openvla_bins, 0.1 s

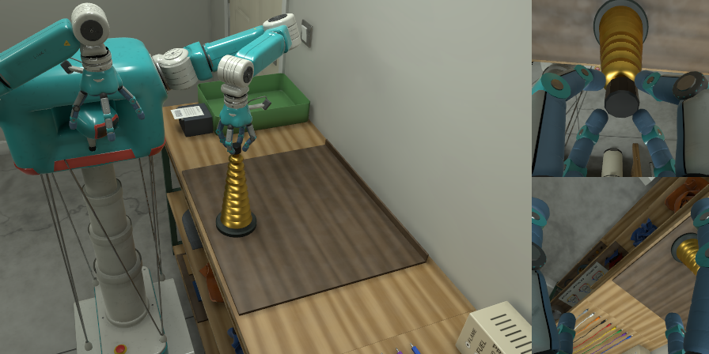R -352 -128 1072, -4 80 60, 94 -18 30, 126, tips 0 -73 123, 72 0 123, 0 72 123, -72 0 123. L -81 -86 1299, -4 80 60, 94 22 -25, 36, tips 0 25 123, 25 0 124, 0 -25 123, -25 0 123. Base. Camera 998, 3 -80 -60

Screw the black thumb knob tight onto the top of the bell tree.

128 128 128 128 128 128 255 128 128 128 128 128 128 128 128 128 128 128 128 128 128 128 129 94 103 73 128 128 128 128 128 128 128 128 128 128 128 128 128 128 128
